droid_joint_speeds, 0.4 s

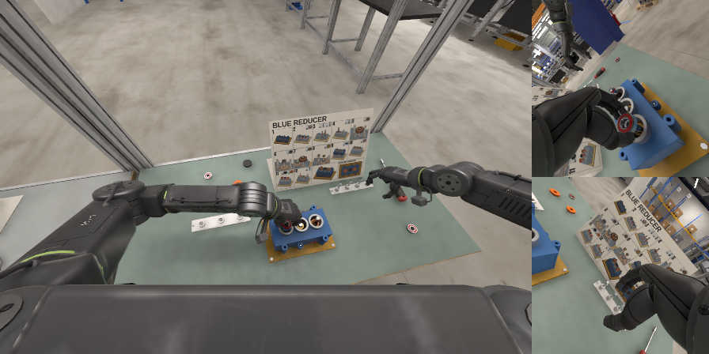R joints 62 91 -88 115 86 -29 -10, 419 -370 1041, 0 1 -100, 86 51 0, 49, tips 12 8 104, 20 70 106, 5 70 105, -8 33 55, -18 33 50. L joints 52 27 -88 122 43 -59 17, 315 -66 1006, 1 0 -100, -20 98 0, 29, tips 13 -18 104, 20 -60 105, 6 -59 105, -8 -37 47, -18 -35 43. Torso joints 891. Base. Head 0 56. Camera 124 -2 1549, 56 0 -83, 0 -100 0

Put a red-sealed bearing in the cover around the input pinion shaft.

[0.00, 0.00, 0.00, 0.00, 0.00, 0.00, 0.00, 0.40, 0.000, 0.000, 0.000, 0.000, 0.000, 0.000, 0.000, 0.000, 0.000, 0.000, 0.000, 0.000, 0.000, 0.000, 0.000, -0.02, 0.00, -0.01, -0.02, -0.02, 0.02, -0.01, 0.82, 0.000, 0.000, 0.000, 0.000, 0.000, 0.000, 0.000, 0.000, 0.000, 0.000, 0.000, 0.000, 0.000, 0.000, 0.000, 0.000, 0.000, 0.000, 0.000, 0.00, 0.00]
